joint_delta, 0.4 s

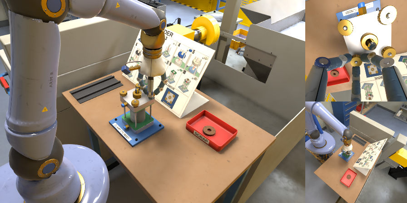R joints -1 11 3 107 -1 62 -35, 464 22 166, 0 0 -100, 78 63 0, 21, tips 0 -19 145, 16 9 146, -15 9 145. Torso joints 503. Base. Camera 1 -407 646, 57 52 -64, 69 -72 3

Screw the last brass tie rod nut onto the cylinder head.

R483499479500505501685484t500517492i478486486m520489489
